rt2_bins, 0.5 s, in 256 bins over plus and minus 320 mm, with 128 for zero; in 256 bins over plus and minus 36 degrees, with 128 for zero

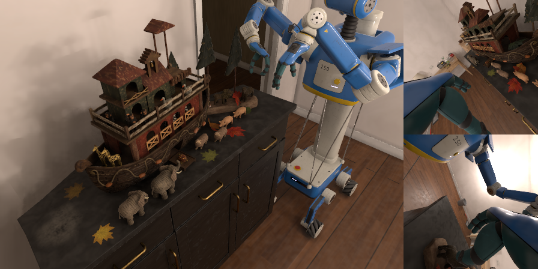R 406 -244 142, 52 15 -84, -4 99 15, 54, tips 15 12 124, 21 81 125, 4 81 125. L 596 24 275, 0 0 -100, -100 0 0, 96, tips 15 12 123, 21 -106 124, 4 -106 125. Base. Camera 1473 539 816, -51 -58 -63, -73 68 -4

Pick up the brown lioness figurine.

0 127 129 128 129 127 132 110 128 128 128 128 128 128 128 128 128 128 128 128 128 128 128 0 128 128 128 128 128 128 128 128 128 128 128 128
